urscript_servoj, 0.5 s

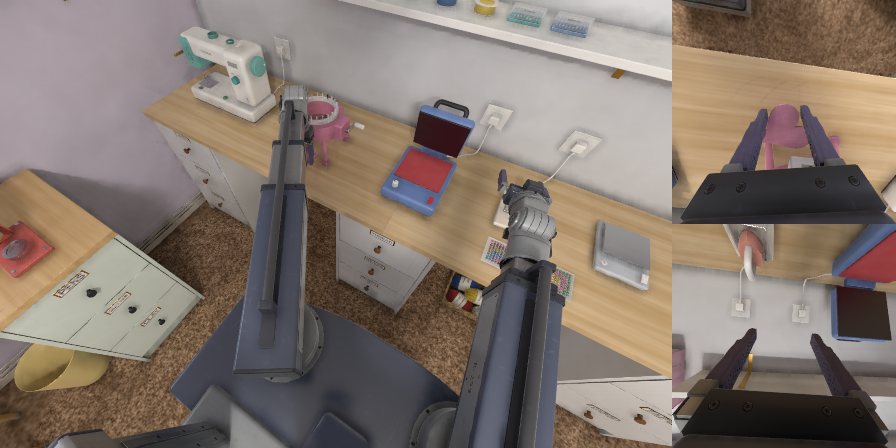R joints -3 -1 13 2 -21 -1, 693 -124 242, 93 7 -36, -7 100 0, 80. L joints 33 118 100 0 -89 -20, 579 512 87, 0 0 -100, -23 97 0, 48. Torso joints 641. Camera 33 43 780, 45 28 -85, 52 -85 0
servoj([-0.0605, -0.001, 0.013, 0.0297, -0.3627, -0.0261]) # right
rq_move(0) # right
servoj([0.5749, 0.118, 0.100, -0.0022, -1.5578, -0.3436]) # left
rq_move(103) # left
set_torso([0.641])

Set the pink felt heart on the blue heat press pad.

servoj([-0.0602, 0.000, 0.011, 0.0307, -0.3630, -0.0272]) # right
servoj([0.4929, 0.105, 0.088, -0.0028, -1.5593, -0.2968]) # left
rq_move(109) # left
